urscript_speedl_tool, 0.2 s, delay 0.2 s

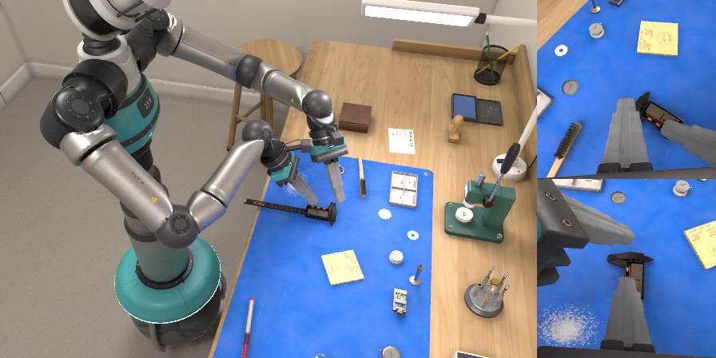R 96 926 776, 57 81 -14, -24 0 -97, 0. L 160 911 771, 25 79 -57, -91 -1 -41, 0. Camera 967, -1 74 67, 100 1 0

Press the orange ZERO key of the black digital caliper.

speedl(in_tool([-0.005, 0.001, 0.008, 0.00, 0.00, 0.00]), a=5) # right
rq_move(255) # right
speedl(in_tool([0.000, 0.000, 0.000, 0.00, 0.00, 0.00]), a=5) # left
rq_move(251) # left
